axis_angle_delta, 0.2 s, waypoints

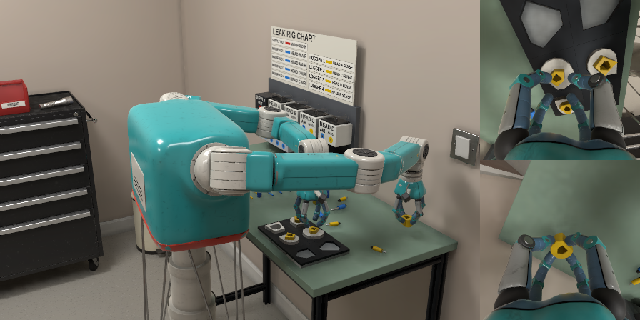R 618 -181 57, 5 1 -100, 0 100 1, 28, tips 0 -20 123, 19 0 122, 0 21 122, -18 0 122. L 349 -88 56, -1 -2 -100, -81 -59 2, 38, tips 0 25 123, 25 0 123, 0 -26 123, -25 0 123. Base. Camera -304 -1295 752, 32 88 -35, 94 -35 -2

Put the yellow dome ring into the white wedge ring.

right position: -2.9 1.1 1.3; rotation: 0.00 0.04 -1.00 7.3; gripper: 1.3; thumb: 0.0 1.5 -0.7; index: -1.8 0.0 -1.0; middle: 0.0 -2.1 -1.1; ring: 1.7 0.0 -0.9
left position: -0.1 4.2 0.2; rotation: 0.23 0.92 0.32 0.1; gripper: 3.7; thumb: 0.0 -0.1 0.0; index: 0.0 0.0 0.0; middle: 0.0 0.0 0.0; ring: 0.0 0.0 0.0
base: 0.0 0.0 0.0
